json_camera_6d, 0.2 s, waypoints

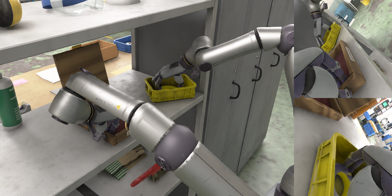R 96 -33 1187, 2 70 71, -99 -10 14, 78, tips 16 8 137, 27 101 138, 6 104 138, -16 96 134. L -133 118 892, -12 67 73, -65 50 -57, 7, tips 17 -40 137, 23 -63 138, 6 -64 138, -13 -65 133. Camera 1554, 0 -88 -47
{"right": {"position": [0.096, -0.033, 1.187], "rotation": [-0.169, 0.704, -0.690, -0.985, -0.103, 0.136], "gripper": 0.078, "thumb": [0.016, 0.008, 0.137], "index": [0.027, 0.101, 0.138], "middle": [0.006, 0.104, 0.138], "ring": [-0.016, 0.096, 0.134]}, "left": {"position": [-0.133, 0.118, 0.892], "rotation": [0.751, 0.545, -0.372, -0.649, 0.504, -0.570], "gripper": 0.007, "thumb": [0.017, -0.040, 0.137], "index": [0.023, -0.063, 0.138], "middle": [0.006, -0.064, 0.138], "ring": [-0.013, -0.065, 0.133]}}

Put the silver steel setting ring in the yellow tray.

{"right": {"position": [0.096, -0.033, 1.187], "rotation": [-0.163, 0.702, -0.694, -0.986, -0.097, 0.134], "gripper": 0.095, "thumb": [0.017, -0.005, 0.137], "index": [0.028, 0.109, 0.139], "middle": [0.005, 0.115, 0.138], "ring": [-0.017, 0.107, 0.134]}, "left": {"position": [-0.134, 0.117, 0.892], "rotation": [0.758, 0.540, -0.365, -0.640, 0.509, -0.576], "gripper": 0.000, "thumb": [0.019, -0.058, 0.130], "index": [0.022, -0.055, 0.135], "middle": [0.005, -0.054, 0.133], "ring": [-0.013, -0.063, 0.133]}}
